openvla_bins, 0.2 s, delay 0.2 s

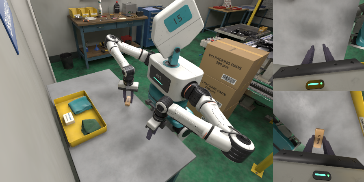R -58 70 1077, -4 73 68, -99 -13 8, 35. L 81 243 835, -16 72 68, 64 -45 62, 38. Base. Camera 1636, 6 -78 -62

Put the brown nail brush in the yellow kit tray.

126 128 128 128 129 128 43 128 128 128 128 128 128 75 128 128 128
